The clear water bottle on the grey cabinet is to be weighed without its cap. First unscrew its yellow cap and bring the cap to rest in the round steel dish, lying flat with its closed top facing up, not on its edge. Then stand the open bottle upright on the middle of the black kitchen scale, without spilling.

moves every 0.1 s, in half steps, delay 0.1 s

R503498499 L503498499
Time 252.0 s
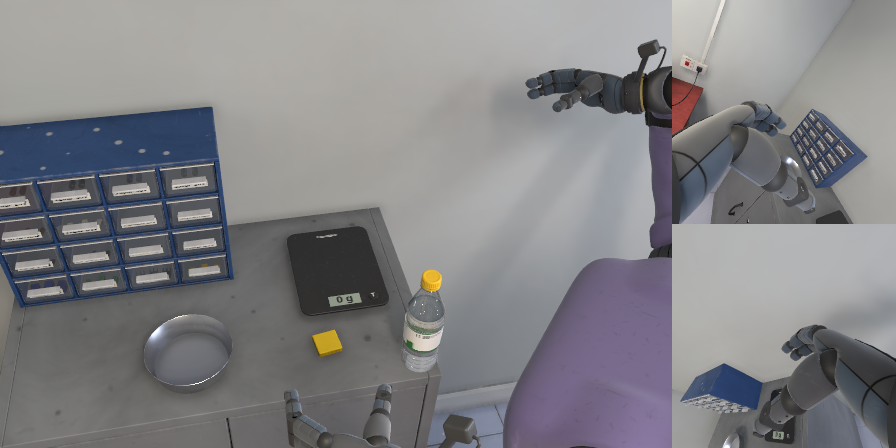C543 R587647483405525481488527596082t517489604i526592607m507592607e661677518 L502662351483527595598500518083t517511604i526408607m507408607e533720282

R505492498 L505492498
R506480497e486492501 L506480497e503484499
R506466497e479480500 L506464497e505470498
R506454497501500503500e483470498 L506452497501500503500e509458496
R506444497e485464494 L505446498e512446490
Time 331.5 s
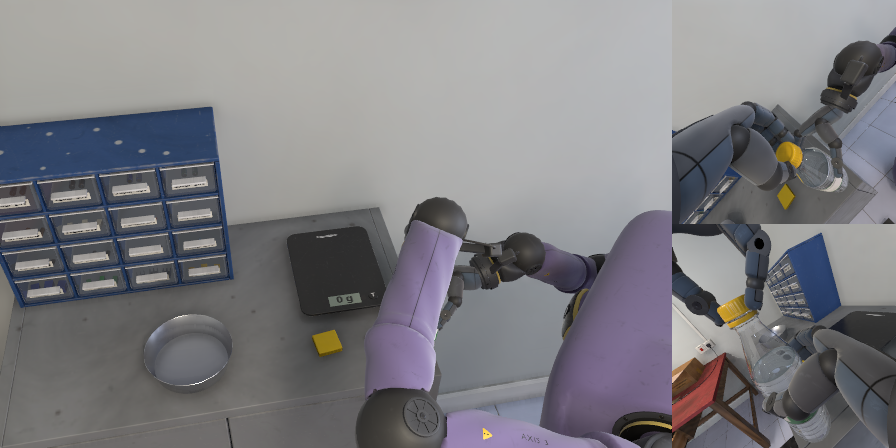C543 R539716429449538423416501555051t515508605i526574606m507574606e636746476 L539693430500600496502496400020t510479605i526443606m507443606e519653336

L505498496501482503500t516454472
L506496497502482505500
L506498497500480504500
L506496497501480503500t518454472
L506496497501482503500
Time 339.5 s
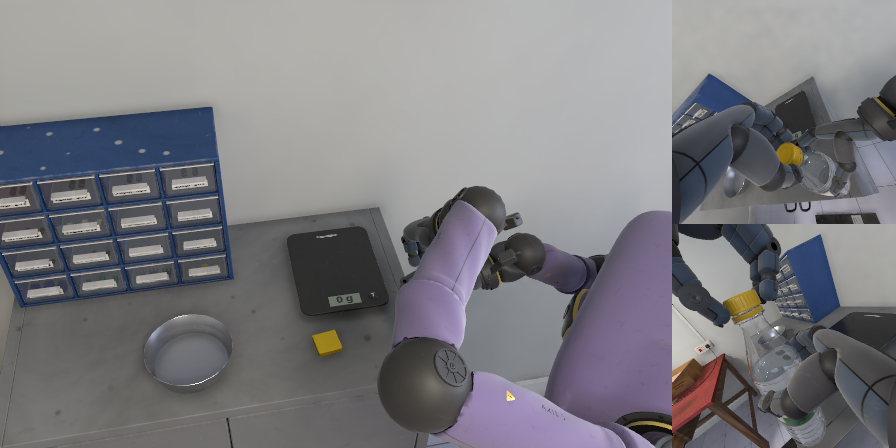C543 R539716429449538423417500556050t520507606i526573606m507573606e635747476 L539693432500600493552494415030t517484606i526438606m507438606e524643343

Li500505500m500505500
Li500505500m500505500
Li500505500m500505500
Li500505500m500499500
Li500505500
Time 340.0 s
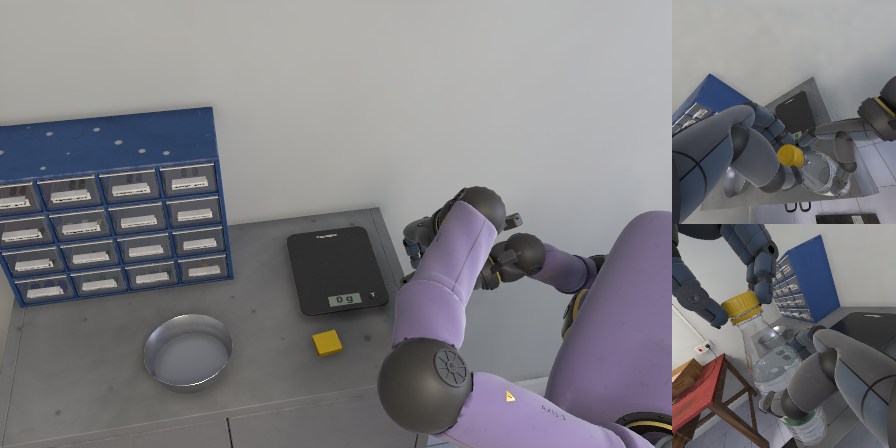C543 R539716429449538423417500556050t519507606i526573606m507573606e635747476 L538693432500600493552494415027t517487606i526445607m507445607e524643343

Rt502552480 Li500506500
hold
hold
hold
hold
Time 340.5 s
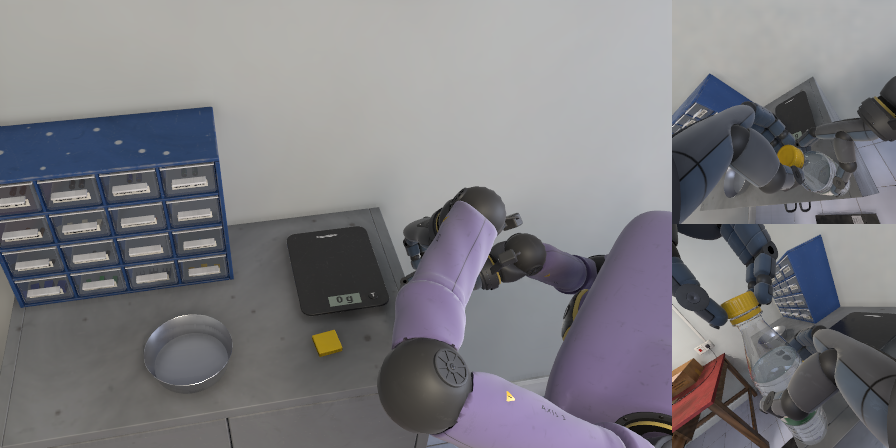C543 R539716429449538423417500556050t519507606i526573606m507573606e636747476 L538693432500600493552494415027t517487606i526445607m507445607e524643343

Lt500496500i500502499m500502499
L505498496502500501500t501478496i500514494m500508497
L506498494t504460486i500525486m500515493
Rt502552480 L506498494504500502500t506450475i500532478m500520490
L506498494504496502500t506452475
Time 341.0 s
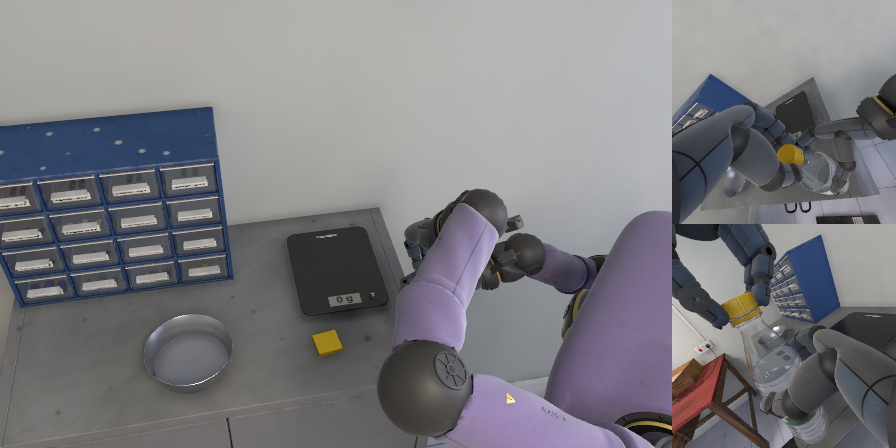C543 R539716429449538423417500556050t518507605i526573606m507573606e636747476 L539693431499600494552496415022t517484606i526446606m507446606e524643342

L504496493504490502500t506452475i500533478m500521490
L504496493504484502500e508486502
L506498494503482504500t506452474
L507498495501482503500
L506498494502482501500
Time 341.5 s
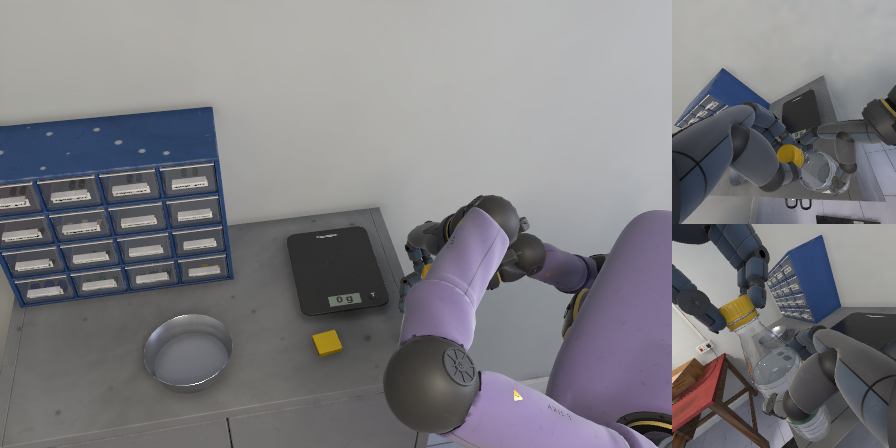C543 R539716429449538423417500555050t515507605i526573606m507574606e636746476 L539693430497600498561500421021t515484606i526447607m507446607e525640342

L504498493504482502500
L506498494504482502500
L506496492502482501500
L506496492502482501500
Rt508552480i500465487 L506496492502482501500t511452474i500533477
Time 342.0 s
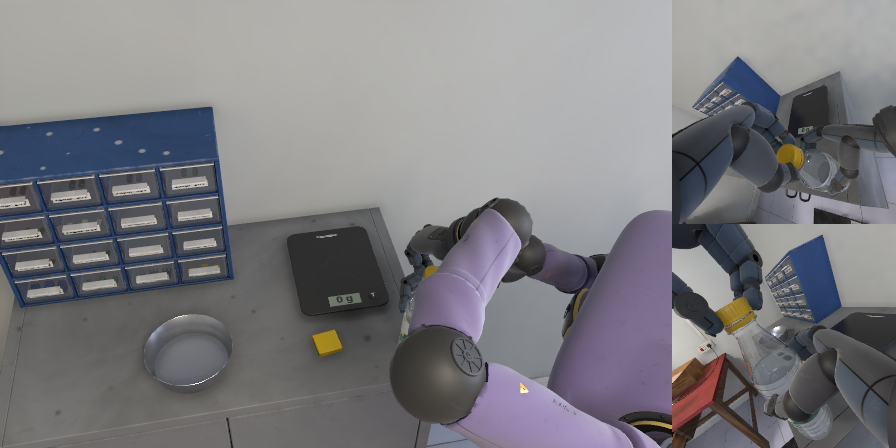C543 R539716428449538423416499555051t513507605i526573606m507573606e636747476 L540693429496600501573503432021t512483605i526446607m507446607e527638343

L506498494502482501500
L506498492502480501500
L508498493503480499500t514452474
Rt511552480 L508496493503482499500
L508496493502482501500
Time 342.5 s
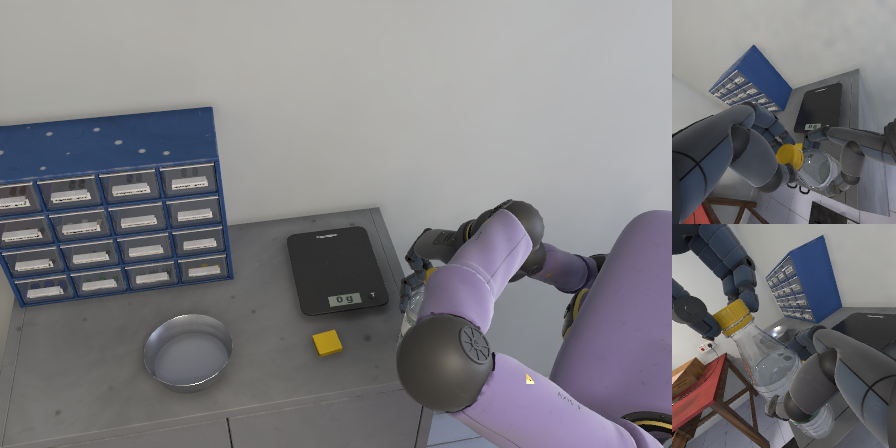C543 R539716428449538423416499554051t512507605i526573606m507573606e636746476 L540693428494600504583507444021t511483605i526446607m507446607e528636345

L508498493502480501500
L510498494502480501500e514486516
L510498494500482500500t517453474
Rt513553480 L507496495498480499500
L506496497499480497500
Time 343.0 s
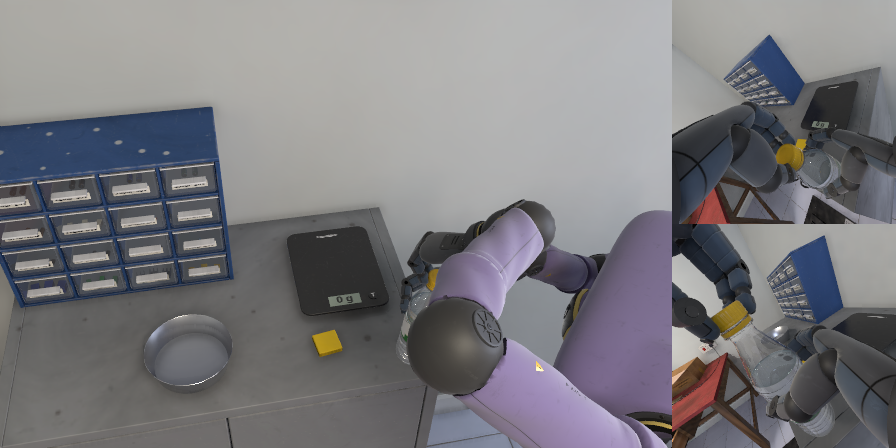C543 R539716428450538422416498554051t510507605i526573606m507573606e636747476 L541693427492600505590510458020t509482605i526446607m507446607e531634348

L506496497499480497500t519453473
Rt515553480 L506496497499480497500
L506496497501478498500
L506498497501478498500
L506498497499480497500t519453473m500522489
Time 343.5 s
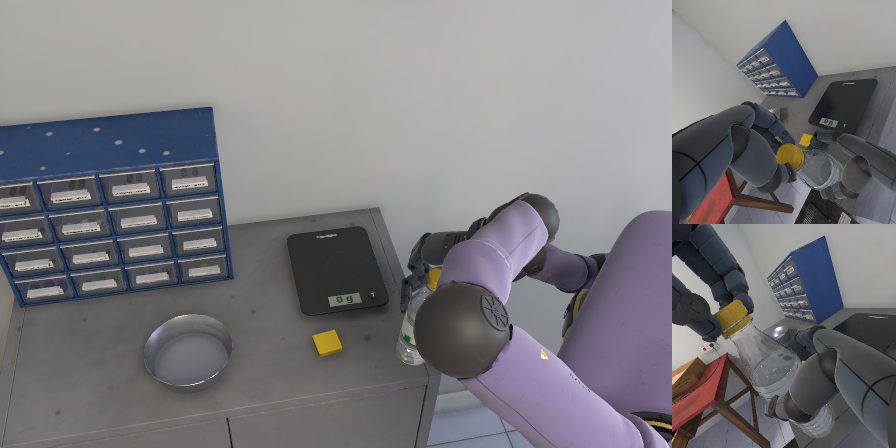C543 R539716428450538422416498554051t512506605i526573606m507573606e636747476 L541693427491599505596510473020t510482605i526446607m507446607e533632352

Rt515553479m499481496 L506498497499484497500
Lt521453473
hold
hold
L509498496
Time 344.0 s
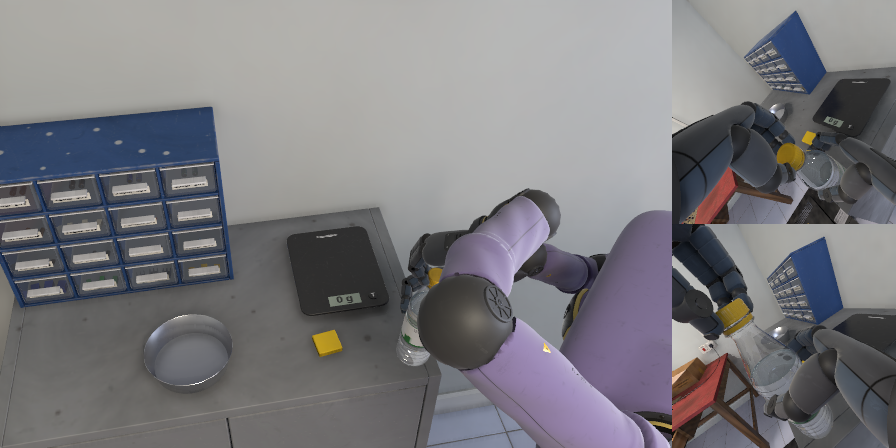C543 R539716428449538423416498554051t513506605i526573606m507573606e636747476 L541693427491600505598509481019t509481604i526446607m507446607e534632354

Rt515554479m499481496 L510498494499496497500i501534476
L512498495501490498500
L512498495501486498500
L510500494499484497500
L509500496499482497500
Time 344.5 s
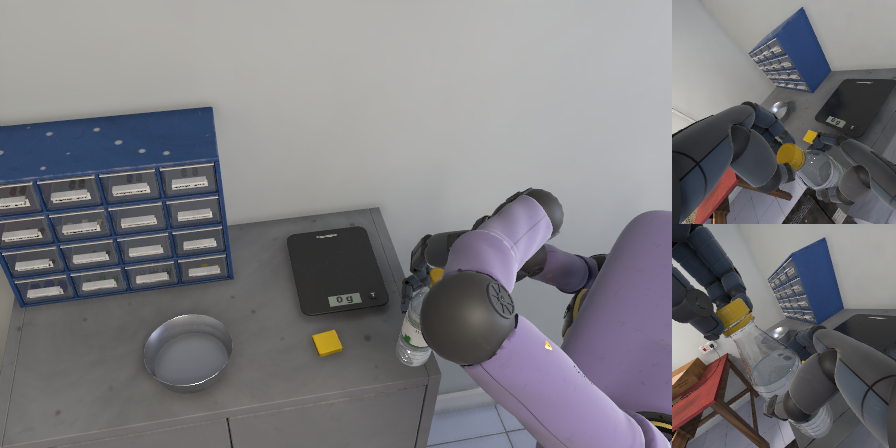C543 R540716428449538423416497554051t513506605i526573606m507573606e636747476 L541693427491599506599510487019t509481604i526446607m507446607e535631355

L509498496501482498500
Rt516554478m499481495 L512498495501482498500
hold
Rt517554478m499481496
L509500496497496496500
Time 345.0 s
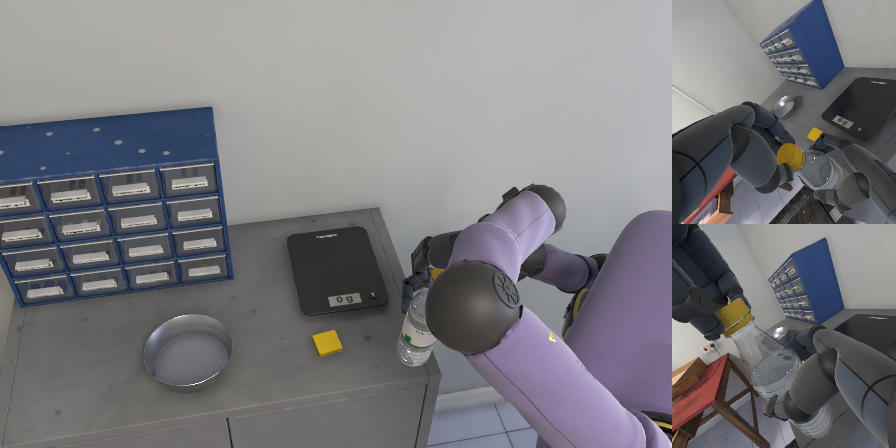C543 R540716428450538422416497553051t513506605i526573606m507573606e636747476 L541693426490599506599510497018t507480604i526446607m507446607e536631358

hold
L509500496
L509500496499492497500
L509500496499488497500t523454473i501533476
Rt517554478i500466487m499481496 L511500497499486497500i501533476
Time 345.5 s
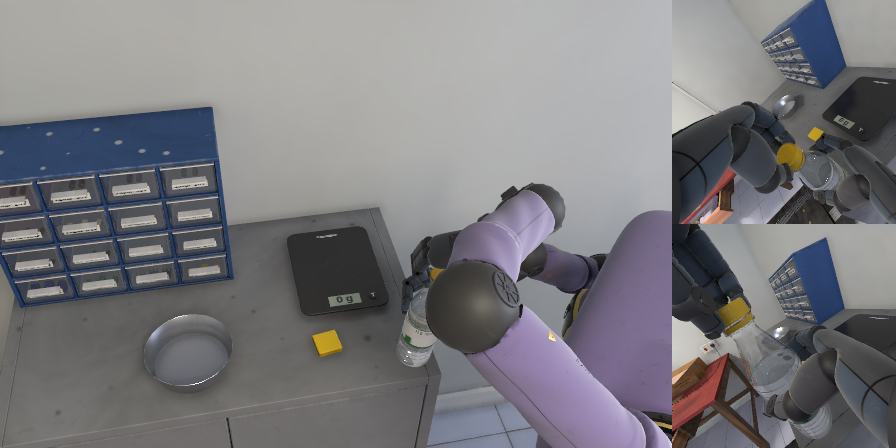C543 R540716428450538422415497553051t514506605i526573606m507573606e637747476 L541693426490599506599510500018t507480604i526446607m507446607e536631358

Rm499481496 L511498497497486496500i501533476e510496515
Rm499481496 L511498497498488495500i501533477
Rm499481496
Rm499481496 L509500496499496497500t524455473i501533477
Rm499481496 Li501533477
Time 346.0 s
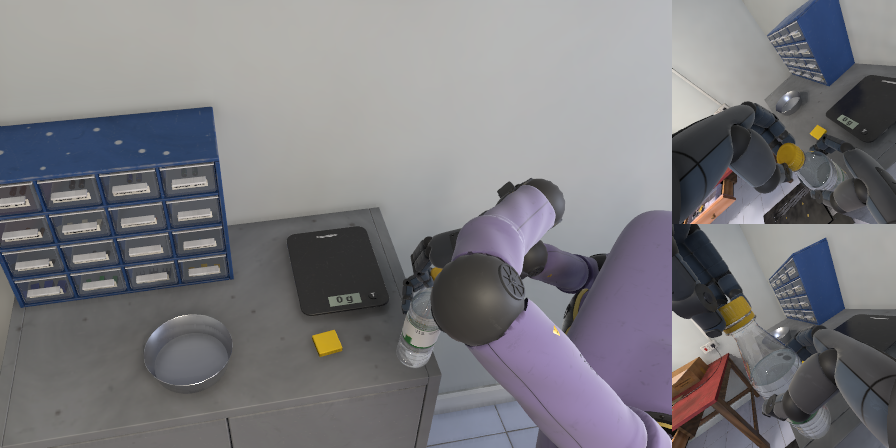C543 R540716428450538422415497553051t515506605i526573606m507573606e637747476 L541693427490599506599509507017t506479604i526446607m507446607e538630360

Rm499481496 Li501533477
Rm499482496 Lt521461482i500527484m500517492
Rm499482496 Lt508487498i500510496m500506498
Rm499482496 Lt500501500i500499500m500499500
Rt516555478m499482496 Lt501504500i500497500m500497500
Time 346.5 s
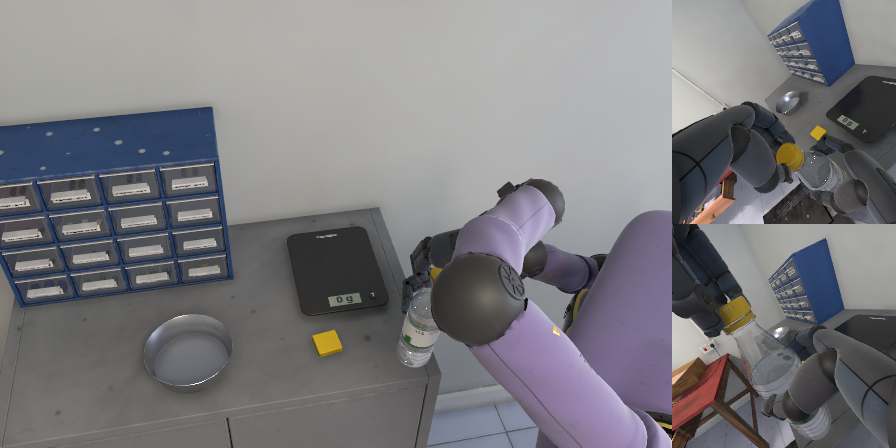C543 R540716428449538423416496554051t516506605i526573606m507573606e637747476 L541693427490599506599510507018t504478603i526444607m507444607e538630360

Rm499482496 Lt501507500i500497499m500497499
Rm498482496 Lt506515501i500488498m500488498
Rm499482496 Lt508514502i500485497m500485497
Rt512554478m499482496 L507500495t509509501i500488497m500488497
Rt508554478m499482496 Lt506503501i500494498m500498499
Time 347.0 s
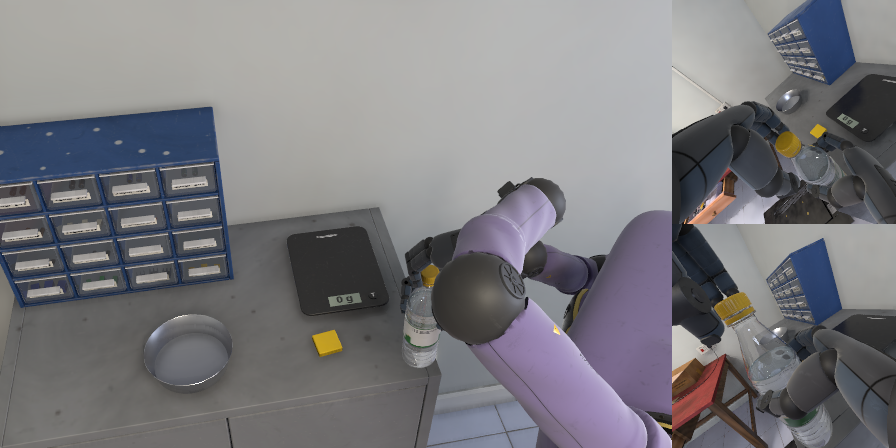C543 R539716429448538424417498555050t525507606i526573606m507573606e636747476 L542693426491599506599509508053t511493605i526424606m507424606e538630360

Rt501552479m499481496 Li500501500m500502501
Lt502500500i500503501m500504501
Rt499552480m499481496 L500498500t501500500i500503501
hold
Rt499552480m499481496 L496496503497500496500
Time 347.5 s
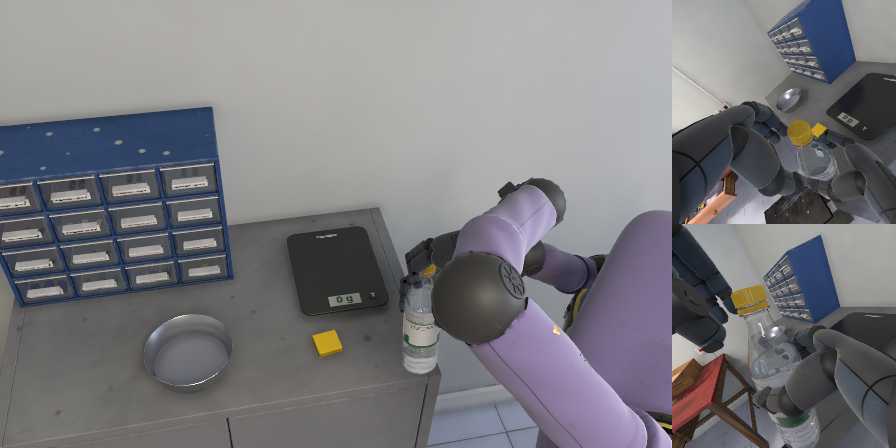C543 R539716429448538423417500556050t527507605i526573606m507573606e636747476 L542693426491599505599508508053t516494605i526425606m507425606e538630360

L490494506497500494500
Rt499552480m499481496 L486490509495500493500
L489486508495500493500
L492478507495500493500t501500500
L493472505495504493500
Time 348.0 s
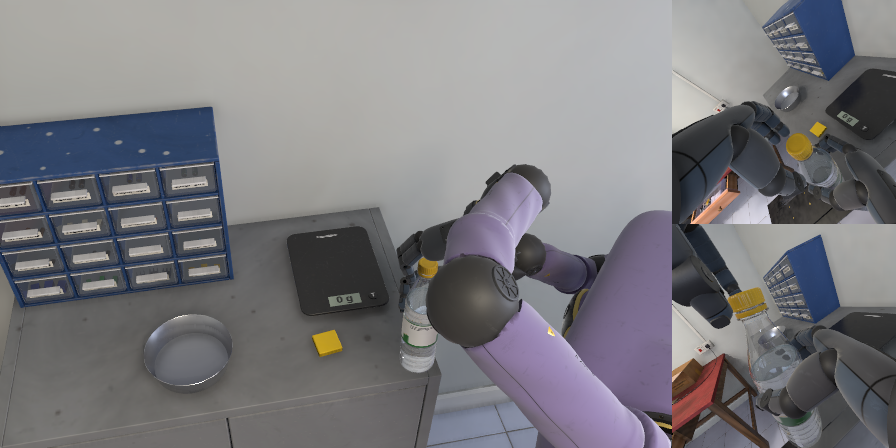C543 R539716429449538423417500556050t523507606i526573606m507573606e636747476 L539691428497600501600503508053t516494605i526426606m507426606e537631361

Rt500552480 L495474502497526496500
L498480499500552500500
R501496498 L498486499500576500500e469514440
R500496500500498500500 L500486500501592498500e461526429
R498496499502494501500 L498490499501598498500e454544425
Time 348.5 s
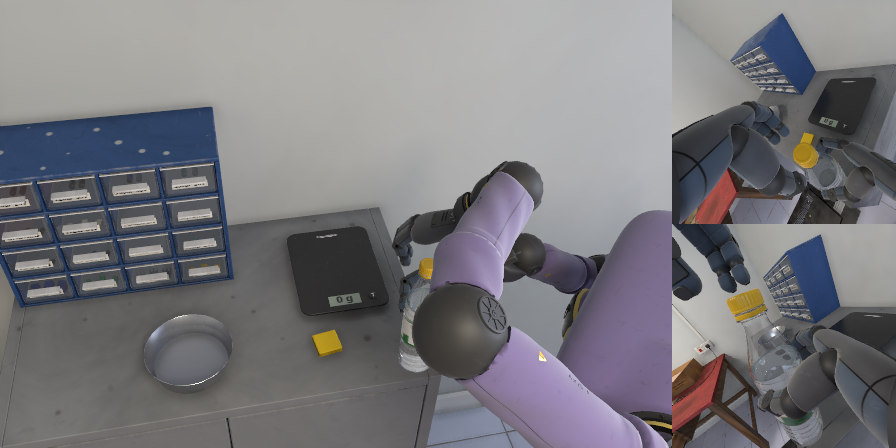C543 R539716429449538423417500555050t521507606i526573606m507573606e636747476 L538686429500600499593500464052t517494605i526426606m507426606e533633352

R497494501501494503500 L496494500500598500500e456554433
R496494503501492503500t501552480 L496496500502594501500
R496494503502492501500 L497494501502588501500
R497496501502492501500 L497496501500582500500
R496494503502490501500 L497496501500580500500e470568500
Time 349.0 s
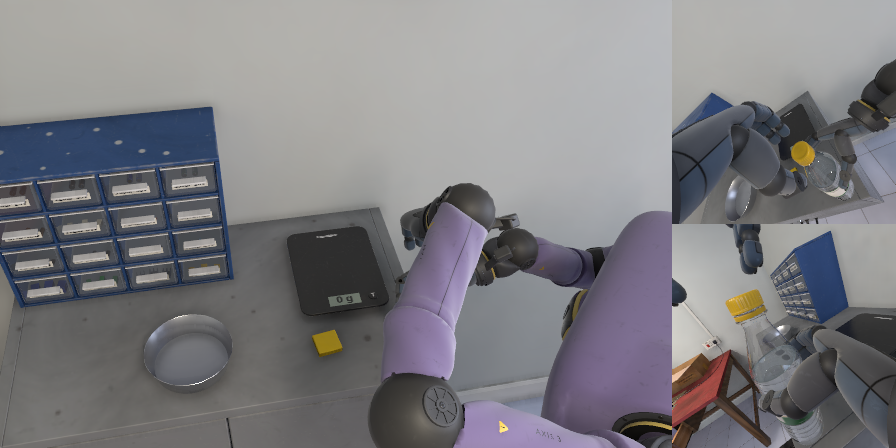C543 R537716429454539420413498550050t520507606i526573606m507573606e634745479 L536685430500600499531499405052t517494605i526426606m507426606e522646336

R495494504502490501500t501552480 L496496500500582500500
R494494503503490504500 L494498499500582500500
R495496502503488504500 L496498500500584500500
R495496502503488504500 L497498501502588501500
R494498503503488504500 L496500503502592501500
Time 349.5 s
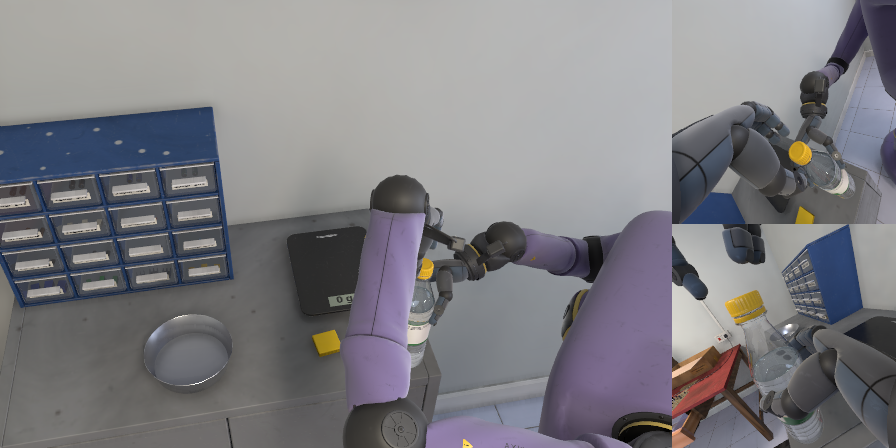C543 R535716430461540417409495540050t519507606i526573606m507573606e633741483 L535685430500600499456499410052t517494605i526426606m507426606e516661340

R494498503502488501500 L496500503500598500500
R494498503502488501500 L497498501500598500500
R495498504503488504500 L497500501502600501500e525502593
R496498503503490504500t501552480 L497500501502600501500
R497496501502492501500 L500498500501584503500e536478573
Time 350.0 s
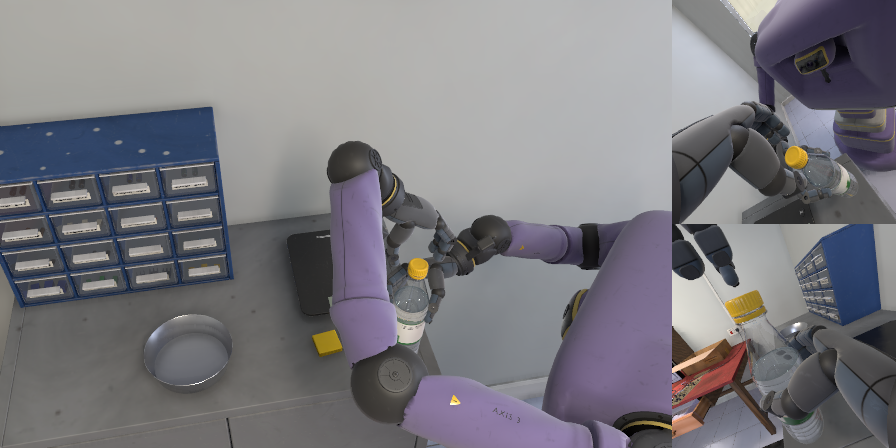C543 R533717431470541414405493530050t519507606i526573606m507573606e631736488 L533685431501600500402501481052t517494605i526426606m507426606e519668361

R498496499502494501500 L501498498499558502500e529472547
R500496500 L501498498499542502500e527460530
R500498500500498500500e497498501 L501500498500538500500e530450525
R500494500500498500500e496494503 L503496499502538501500e537438524
R501496498500498500500 L503500499502536501500e543434530
